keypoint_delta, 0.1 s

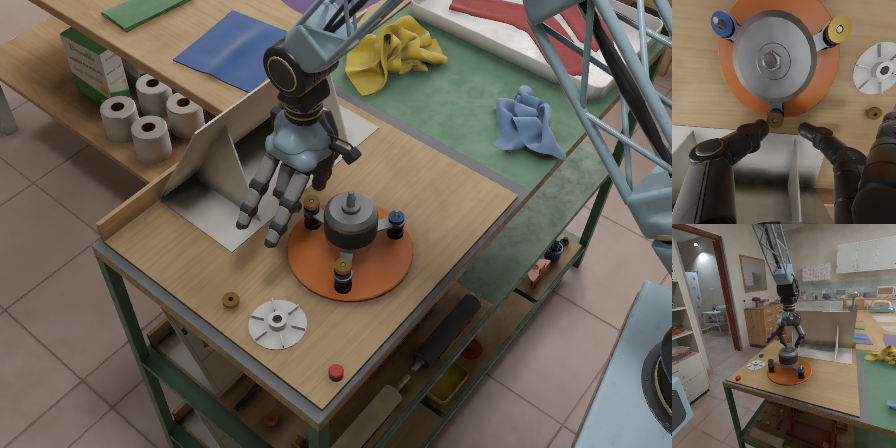R -50 979 893, 0 100 0, -62 0 -79, 38, tips 0 -32 176, 30 125 157, 0 29 178, -30 125 157. Camera 1102, 0 77 64, 100 0 0

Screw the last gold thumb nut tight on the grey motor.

R471507467504501498491500498t500499500i500499500m500501500
